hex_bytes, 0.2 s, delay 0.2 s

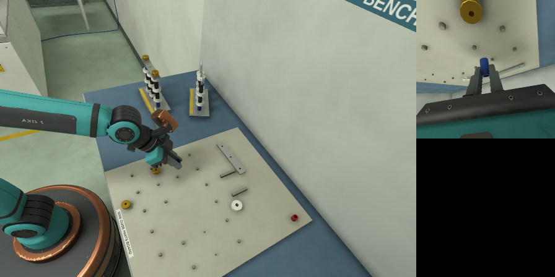R -41 625 427, 63 78 2, -4 1 100, 16. Base. Camera 701, 7 75 65, 100 -10 0

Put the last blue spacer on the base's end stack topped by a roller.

718A0576E800800800FFF800800800
